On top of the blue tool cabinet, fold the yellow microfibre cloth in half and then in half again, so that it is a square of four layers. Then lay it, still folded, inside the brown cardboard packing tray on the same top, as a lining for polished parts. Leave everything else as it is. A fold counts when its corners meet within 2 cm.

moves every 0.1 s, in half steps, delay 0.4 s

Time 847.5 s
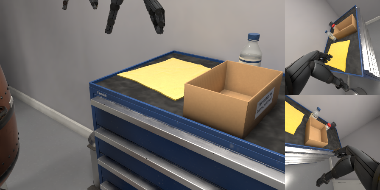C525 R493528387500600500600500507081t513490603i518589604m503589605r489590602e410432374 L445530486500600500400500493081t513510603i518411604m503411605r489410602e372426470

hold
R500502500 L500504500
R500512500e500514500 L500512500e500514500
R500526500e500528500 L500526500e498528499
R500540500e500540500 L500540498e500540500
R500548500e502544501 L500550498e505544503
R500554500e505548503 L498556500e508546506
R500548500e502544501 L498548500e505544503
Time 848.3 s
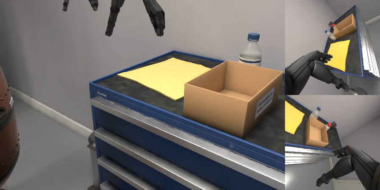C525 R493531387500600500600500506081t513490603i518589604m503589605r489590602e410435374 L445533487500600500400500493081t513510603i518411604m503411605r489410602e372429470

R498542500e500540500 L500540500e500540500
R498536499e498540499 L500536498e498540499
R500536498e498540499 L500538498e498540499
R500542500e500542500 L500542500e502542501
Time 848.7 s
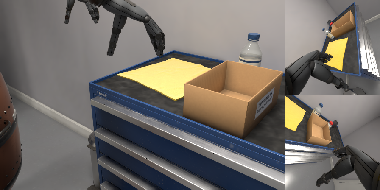C525 R493542387500600500600500507081t513490603i518589604m503589605r489590602e411445374 L445544487500600500400500493081t513510603i518411604m503411605r489410602e373439471

R500544500e502542500 L500544500e502542501
R500540500e500540500 L500540500e500542500
R500538498e498540500 L498538500e498540499
R500538498e498540500 L498538500e500540500
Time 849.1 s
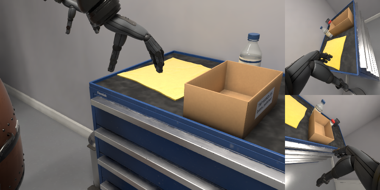C525 R493551387500600500600500507081t513490603i518589604m503589605r489590602e411454374 L445552486500600500400500493081t513510603i518411604m503411605r489410602e373448471

R500540500e500540500 L500540500e500540500
R500536502e498538499 L500536498e498540499
R500526500e493536496 L500526500e490538494
R498510499e493520496 L500512500e492522494
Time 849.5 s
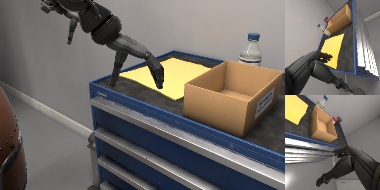C525 R493559387500600500600500506081t513490603i518589604m503589605r489590602e411463374 L445561487500600500400500493081t513510603i518411604m503411605r489410602e373457471

R498502500
hold
hold
hold
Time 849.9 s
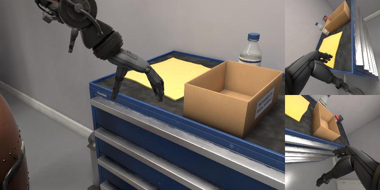C525 R492565387500600500600500506081t513490603i518589604m503589605r489590602e410470373 L445567486500600500400500493081t513510603i518411604m503411605r489410602e372464470

R507504521500494500500t500502501i500498501m500498500r500498500 L510504506500494498500t500498501i500502501m500502500r500502500
R517508543501488498500t500511501i500488501m500488500r500488500 L519508512501488498500t500489501i500512501m500512500r500512500
R523512552501486498500t500511501 L525510517501486498500t500489501r500512500
R522510548500486498500t500513500i500488500m500488500r500489500 L522508515501486498500t500487500i500512500m500512500r500512500
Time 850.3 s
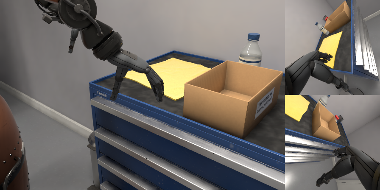C525 R493565387500600500600500506081t513490603i518589604m503589605r489590602e410469374 L445567487500600500400500493081t513510603i518411604m503411605r489410602e372464470

R517508543500488498500t500511500i500490500m500488500r500489500e519516510 L519508512501488498500t500489500i500510500m500512500r500512500e522504505
R514506540501490498500t500512500i500489500m500488500r500488500e523510509 L516508508500488498500t500488500i500511500m500512500r500512500e532496503
R516506541501488498500t500510500i500495500m500497500r500493500e523508509 L520510516502486500500t500490500i500505500m500503500r500507500e543494500
R524516554500484500500t500505500i500497500m500496500r500496500e528526512 L528520522502482500500t500495500i500503500m500504500r500504500e552506487
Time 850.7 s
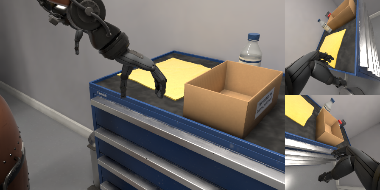C525 R497567397501600500599499516063t513501605i518576605m503578605r490578602e414473376 L450569490501600500401501484064t513499605i518424605m503422605r489422602e375466472

R533514576501480498500t501510499i500494499m500496499r500498500 L535514526501478498500t500490499i500506499m500504499e560504477
R536516588503476497500t502521495i500487498m500491498 L540512529501476496500t501479495i500513498m500509498e567506471
R537518592503474495500t500505500i500496500m500498500 L540514529503476495500t500495500i500504500m500502500e570510468
R539518591501476496500t499493501i500504501m500501501 L540516527503474497500t500507501i500496501m500499501e571514464
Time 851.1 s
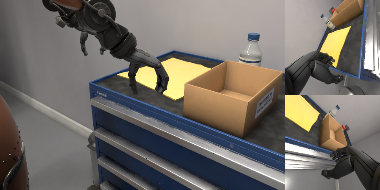C525 R502570409502600501596498527042t513513605i518567606m503568605r490568602e419477378 L455571493502600501404502473042t513487605i518433606m503432605r490433602e383466471

R537520592501476496500i500507501 L540516527503474497500i500493501e571518462
R535520590503476497500 L542516527501476496500e571522462
R537522590503476497500 L541520525501476496500
R535530582501476496500 L537530524501476498500
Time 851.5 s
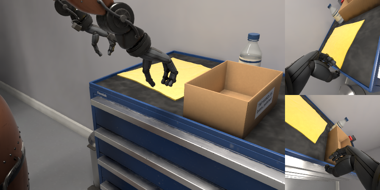C525 R509573426504600502591495542028t513522604i518561605m503564605r490566602e428487382 L462574498504600503410505457029t513478604i518439605m503436605r490433602e397468465

R531544575501480496500 L534542520501480498500e577546462
R525552558503484497500 L527552516501484498500e577554462
R516560539501488498500 L519558510501488498500e570558466
R510556522 L508558506e561556473
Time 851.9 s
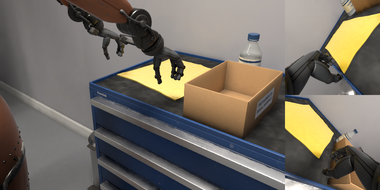C525 R516578446506600504581493558039t512514605i518565605m503565605r490566602e437504387 L471579504506600504419507442039t513486605i518435605m503435605r490433602e412474458

R503550514502498500500 L503552503500498500500e550550477
R501540506502498500500 L500542502e536542481
R500530500 L498530500
R500516500 L498518499
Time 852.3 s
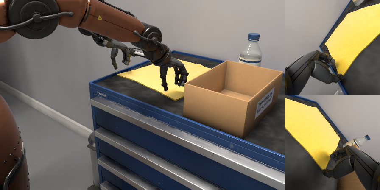C525 R520591455507600505576492565039t512513605i518566605m503565605r490566602e441522392 L476591507507600506425509435040t513487605i518434605m503435605r490433602e427486451

R500506500
hold
hold
Rt500506500i500495500m500495500r500495500 Lt500495500i500505500m500505500r500505500
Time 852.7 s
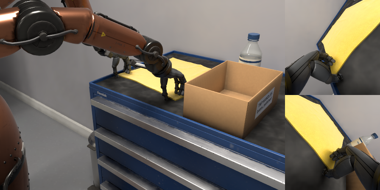C525 R520597456507600506575491565040t512513605i518566605m503565605r490566602e442528392 L476597507507600505425509435039t513486604i518434605m503435605r490433602e433492449

L500504500
Ri500495500m500495500r500495500 L500504502i500505500m500505500r500505500e510510489
Rt500506500i500495500m500494500r500495500 Lt500495500i500505500m500506500r500505500e509510487
Rt501505500i500495500m500494500r500495500 Lt499495500i500505500m500506500r500505500
Rt500505500i500495500m500494500r500495500 Li500505500m500506500r500505500
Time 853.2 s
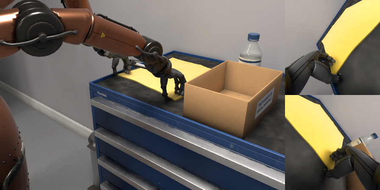C525 R520597456507600506575491565035t512515605i518562605m503562606r490563602e442528392 L475597507507600505425508435035t513485605i518438605m503438606r490437602e433492449

R500506502t500506500i500494500m500494500r500494500 Lt500494500i500506500m500506500r500505500
Rt500506500i500495500m500494500r500494500 Lt500494500i500505500m500506500r500505500
Rt500507500i500494500m500494500r500494500 Lt500494500i500506500m500506500r500505500
Rt500507500i500494500m500494500r500494500 Lt500493500i500506500m500506500r500506500
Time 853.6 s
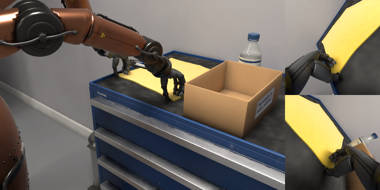C525 R520597456507600506575491565025t512519605i518557605m503556606r490557602e442528392 L476597507507600505425508435026t513482605i518443605m504444606r490443602e434493448

Rt500507499i500494499m500494499r500494500 Lt500493500i500506500m500506500r500506500
Rt500508499i500494499m500494499r500494500 Lt500492499i500506499m500506499r500506500e507508488
R500506500t500508499i500494500m500494499r500494500 L500506500t500492499i500507499m500506499r500506500
R500504500m500495500r500494500 L500504500t500492499i500506499m500506499r500506500
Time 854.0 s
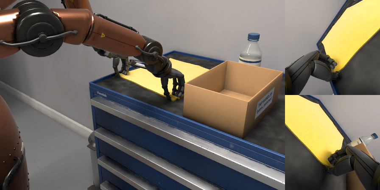C525 R520597456507600506575491565013t512524605i518550606m503549606r490550602e442528392 L476597507507600505425509435015t513478605i518450606m504450606r490449602e434493448

R500504500t501502500i500494500m500495500r500494500 L500504502m500505500r500506500e508510490
Ri500493498m500494499r500495499 Lt500493499i500505499m500505500r500506500e508510490
R502506500t501508498i500495498m500497498 Lt500497499i500505499m500505500
Rt502516495i499492497m500496497 Lm500501499
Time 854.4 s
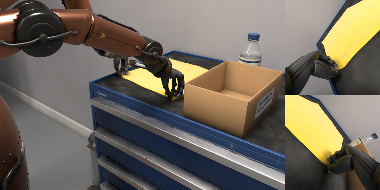C525 R520597456507600506575491565004t511528605i518545606m503545606r489543603e442528392 L476597508507600505425509435003t513472605i518456605m503456605r489456603e435494447

R500506500t503523492i498490496m501495497 L498506500t500491497i499502499m500503498
Rt503524492i498490496 L498506500t501483496i499505498m500504498
Lt502478492i499508496m501506497
Rm500494497 Lt502477492i499509496
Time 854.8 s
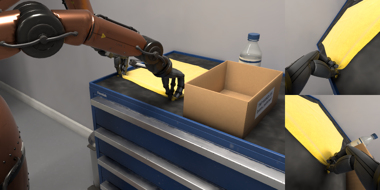C525 R521597456507600506575491565002t511527605i518541605m503542605r489538602e442529392 L476597508507600506425509435002t513473606i518458605m503459606r489461603e435495445

Lt502477491m501507497
Ri501489496
Rm501493497 Li499509496
R500502498 L498502499
R494488491498498500500 L492488494500496502500
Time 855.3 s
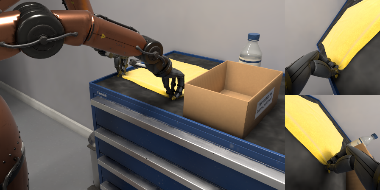C525 R521597457507600506575491565000t510529605i515541605m503543606r489538602e442529392 L476597508507600505425509435000t513471606i518459605m504459606r489462603e436495445

R488472486498496500500 L486472485499494502500
R483452480500494502500 L479452474499494502500
R477440475499494502500 L471442468499494502500
R474436469498492500500 L468436463497492503500
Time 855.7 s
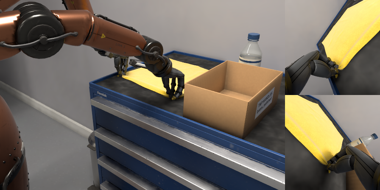C525 R520597456507600506575491565000t510529605i514541605m503542606r489538602e442527392 L476597507507600505425509435000t513470605i518458605m504459606r489462603e435494444

R471436466498492500500 L463436458497492503500
R470438460499494502500 L457440451497494503500e436444458
R464442455499494502500 L454444446499494502500e435450452
R462450454499494502500 L453448444499494502500e429452454
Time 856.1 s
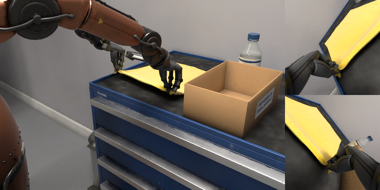C525 R517587452506600505572492569000t510529605i514541605m503542606r489538602e442512386 L471587502505600505428507431000t513469605i518458606m504459606r489462603e426482439

R462454456 L453454442499496502500
R463458458500496502500 L453460442499496502500
R463462460500494500500 L456464445499496502500
R468468463498496500500 L462468454499496502500
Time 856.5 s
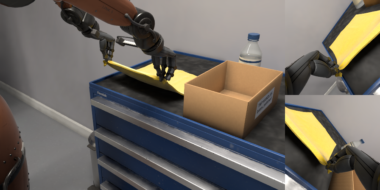C525 R510574443505600504569493572000t510529605i514541605m503542606r489538602e438496376 L462574491503600503432504427000t513469605i518458606m504459606r489462603e412471429

R476474471499498502500 L471474464
R488486484 L483486482
hold
hold
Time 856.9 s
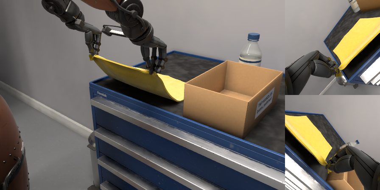C525 R502565434505600504567494574000t511529605i514541605m503542606r489538602e433485366 L453565479502600502434503425000t513469605i518458606m504459606r489462603e396464421

hold
L500498500
hold
hold
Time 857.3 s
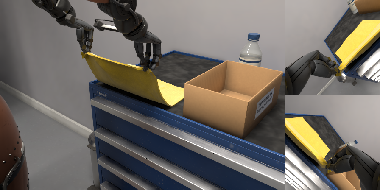C525 R500563431503600504566495575000t511529605i514541605m503542606r489538602e432484364 L450563475501600502434502425000t513469605i518458606m504459606r489462603e392463420

R519506518506504492500 L517506518
R537514534513508485500 L536514536498500500500
R551522547517510484500 L548524552
R556528552517510484500 L551528557
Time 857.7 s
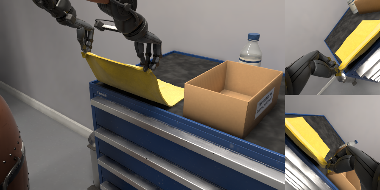C525 R500563431503600504566495575000t511529605i514541605m503542606r489538602e432484364 L450563475501600502434502425000t513469605i518458606m504459606r489462603e391462420

R557532554514510482500 L551530557
R553536555513510485500 L551534557500500500500
R548542554513508486500 L549542558
R545550551511506487500 L547548556
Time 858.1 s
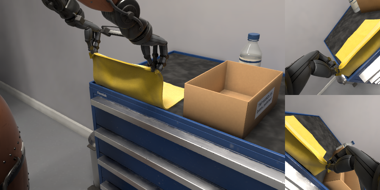C525 R508566439513598513569482570000t511530605i514541605m503543606r489538602e436491371 L457567484501600501434501425000t513469605i518458606m504459606r489462603e403466430

R542556545510506489500 L543554547500500500500
R535556541510506489500 L535558541
R529554532508504492500 L527556535
R523548525505504495500 L523548527500500500500
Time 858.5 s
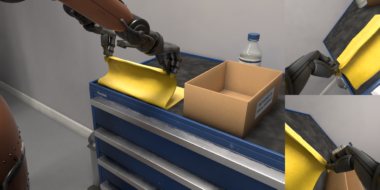C525 R520575451524595521571468563000t511530605i514541605m503543606r489538602e441506382 L468575496500600501434501424000t513469605i518458606m504459606r489462603e417474441

R517540518503502495500 L519538520
R512530516503502495500 L512530516
R508516506 L506518509
R502504501
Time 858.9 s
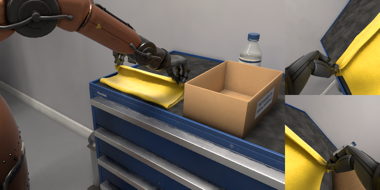C525 R527587459530592525571460558000t511530605i514541605m503543606r489538602e443523389 L476587504500600500434500425000t513469605i518458606m504459606r489462603e428485446

hold
hold
hold
hold
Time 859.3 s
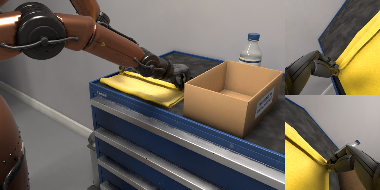C525 R529592462533591526571458557000t511530605i514541605m503543606r489538602e443529391 L478592507500600500434500424000t513469605i518458606m504459606r489462603e431489448

Rt504518493i502491496m501496497r500503501 Lt501483494i498508497m500504497r500497500
Rt503504497i503503500m500508499r499511502 Lt500498498i499494500m499491500r499487502
Rt502487499i503520501m500519500r499523501 Lt500515500i500480501m500480500r498477501
Rt501480499i502523500m500522500r500524500 Lt500522500i500476500m500478500r500474499
Rt501479500i501520499m501516499r501516499 Lt500522500i500482498m501484499
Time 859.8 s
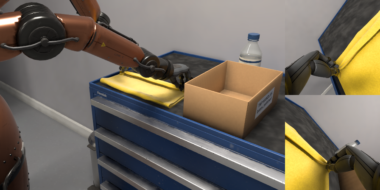C525 R529592462533591526571458557000t511530605i515542605m503543606r489539602e443529391 L478592507500600500434500424000t513468605i518457606m503459606r489461603e431489448

Rt500488500i500512499m501510499r501509499 Lt500512500i500488498m500489499
R498500500r501506499 Li500495499r501496500
Rt500499500m500503500 Lt500501500m500496500
Rr500503500 Lr500499500
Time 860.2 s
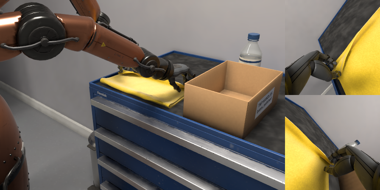C525 R529592462533591526571458557039t513512604i518564605m503564605r489564603e443529391 L478592507500600500434500424038t512487605i518436606m503437605r489434602e431489448

hold
hold
hold
hold
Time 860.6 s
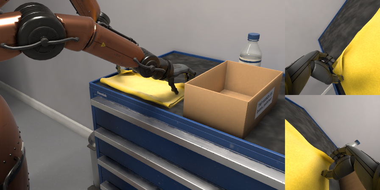C525 R529592462533591526571458557045t513510604i517568605m504568605r490568602e443529391 L478592507500600500434500424045t512489605i518432605m503432605r490432602e431489448

Le501502496
Le508508484
Le514514472
Le518520465
Le519526460
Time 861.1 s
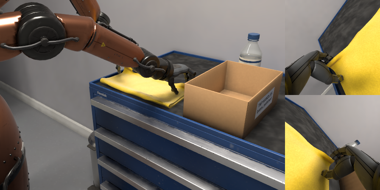C525 R529592462533591526571458557045t513510604i517568605m504568605r490569602e443529391 L478592507500600500435500424045t512489605i518432605m503432605r489432602e431489447

R500484502 L502484501e506508476
R503464505 L503464503e482474509
R500444498500502502500 L508448500500506500500e462450530
R489434482497504505500 L513446493499518502500e458450531
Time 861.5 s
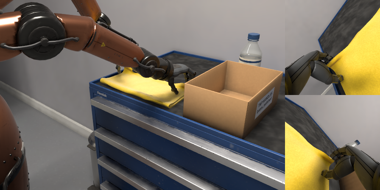C525 R529592462533591526571458557045t513510604i517568605m504568605r490569602e443529391 L478592507500600500434500424045t512489605i518432605m503432605r489432602e435493440

R477428456494508510500 L519454477499534502500e465460523
R465430432493512514500 L525466461501548504500
R457432418492514516500 L529474450501558504500
R453432411490516517500 L530478445499564504500
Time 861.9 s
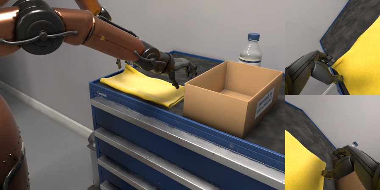C525 R529584462532591526572459556045t513510604i517568605m504568605r490569602e442520391 L480584507500600500432500427045t512489605i518432605m503432605r489432602e429485444

R445436402490516517500 L534480444499564504500
R435444396490514517500 L539484441499562504500
R428458392492512516500 L541492434499556504500
R421474390493512514500 L545502433499550504500e522522488
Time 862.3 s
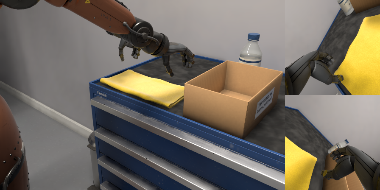C525 R522569447525595518580469551045t513510604i517568605m504568605r490569602e433496385 L485578499497600501410498456045t512489605i518432605m503432605r489432602e424481446

R419484390493510512500 L547506433499548502500e527528485
R420486392493508512500 L548508435499546502500
R416486393493508512500 L548508435500546502500
R414486394493510512500 L545510433500546502500
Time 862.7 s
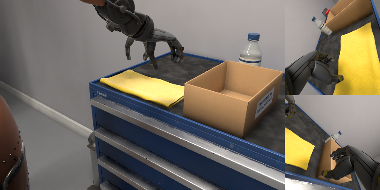C525 R508559424516598511588481544045t513510604i517568605m504568605r490569602e421476373 L494575486494600502400494499045t512489605i518432605m503432605r489432602e427483446

R417486399492510510500 L544508436499544502500
R425486403492508510500 L545508440499542502500
R433488412494506510500 L540506447499536502500
R442490424496506509500 L534506453500530502500
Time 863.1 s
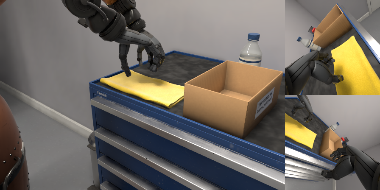C525 R490556401509599505592490539045t513510604i517568605m504568605r490569602e407465360 L504577471493600505406492534045t512489605i518432605m503432605r489432602e433490444

R460494448496504507500 L521504468500520502500
R482498478 L509502487500510500500
hold
hold
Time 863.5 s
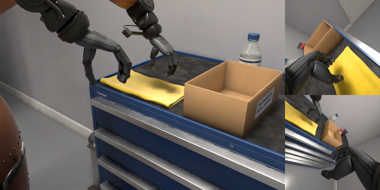C525 R475553380502600502594497533045t513510604i517568605m504568605r490569602e393459348 L513579459492599506420490560045t512489605i518432605m503432605r489432602e438499443

hold
hold
L515518494500498500500
L528538489500496500500
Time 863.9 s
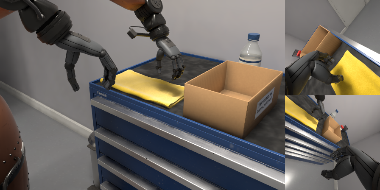C525 R471553376500600500595500532045t513510604i517568605m504568605r490569602e391459347 L516579457492599507425489565045t512489605i518432605m503432605r489432602e439501443

L532552488500496500500e525556494
L530550488500496500500
L521546493
L514542497
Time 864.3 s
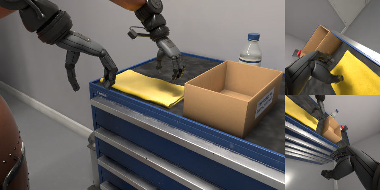C525 R471553376500600500595500532045t513510604i517568605m504568605r490569602e391459347 L518582456492599507424489564045t512489605i518432605m503432605r489432602e441505443

L506534499
L502524500
L500512498
L500504500
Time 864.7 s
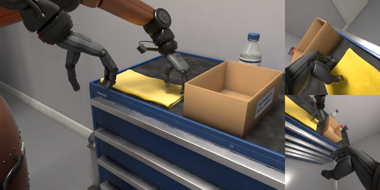C525 R471553376500600500595500532045t513510604i517568605m504568605r490569602e391459347 L523592454491599507423489563045t512489605i518432605m503432605r489432602e445516443

hold
hold
L498500500t500495500i500505500m500505500r500505500
hold
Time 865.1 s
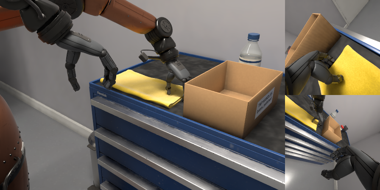C525 R471553376500600500595500532045t513510604i517568605m504568605r490569602e391459347 L524597454492599507423489563045t512490605i518432605m503432605r489432602e446518443

Lt500495500m500505500r500505500
Lt500495500i500505500m500505500r500505500
Lt500495500i500505500m500505500r500505500
Lm500505500r500505500
Lt500495500i500505500m500505500r500505500
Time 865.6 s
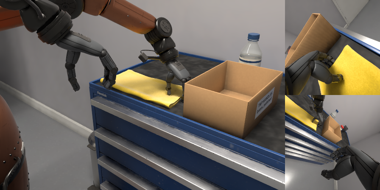C525 R471553376500600500595500532045t513510604i517568605m504568605r490569602e391459347 L524597454492599507423489563038t512487605i518436605m503437605r489436602e446518443

Lt500495500i500505500m500505500r500505500
Lt500494500i500505500m500505500r500505500
Lt500494500i500505500m500505500r500505500
Lt500493500i500505500m500505500r500505500
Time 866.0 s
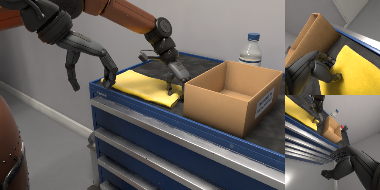C525 R471553376500600500595500532045t513510604i517568605m504568605r490569602e391459347 L524597454492599507423489563029t512483605i518441605m503442605r489442602e446518443

Lt500493499i500505500m500505500r500505500
Lt500492499i500506500m500506500r500505500
Lt501491499i500506500m500506500r500506500
Li500506500m500506500r500506500
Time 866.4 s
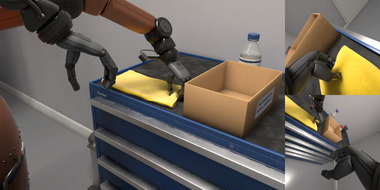C525 R471553376500600500595500532045t513510604i517568605m504568605r490569602e391459347 L524597454492599507423489563019t512479605i518447605m503448606r489448602e446517443

Lt500493500i500507500m500506500r500506500
Lt500498499i500507499m500506499r500506500
Li500508498m500507499r500506500
Lt501491498i499504498m500503498
